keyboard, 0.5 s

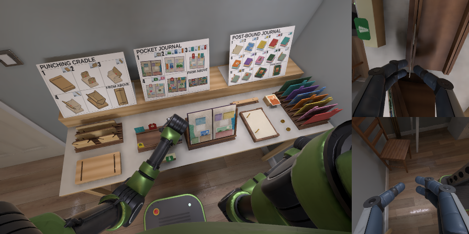R 588 706 65, 13 71 -69, -99 4 -15, 21, tips 0 -20 145, 12 18 147, -12 18 146. L 4 816 379, 7 100 -7, -24 9 97, 12, tips 0 15 146, 12 -14 146, -12 -14 147. Base. Camera 1704, 0 85 53, 100 0 0

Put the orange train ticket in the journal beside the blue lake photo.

L> d1 x11 thumb 0 -9 0 index 0 8 1 middle 0 8 0
